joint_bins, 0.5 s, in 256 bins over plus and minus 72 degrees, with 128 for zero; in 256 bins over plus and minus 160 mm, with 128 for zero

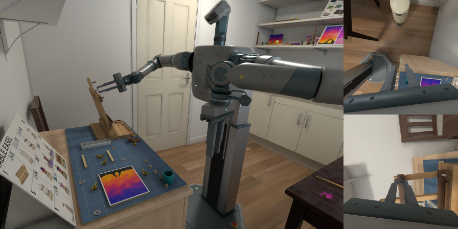R joints 101 97 -125 129 -14 -34 22, 576 -511 1072, 96 0 -28, -27 26 -93, 21. L joints 83 78 -82 137 89 -91 -16, 394 378 1016, 0 0 -100, 97 26 0, 30. Torso joints 762. Base. Camera 827 788 1324, -51 -80 -31, -85 52 5

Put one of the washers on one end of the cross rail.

128 127 128 127 127 128 129 2 128 128 128 128 128 128 128 59 128 128 128 128
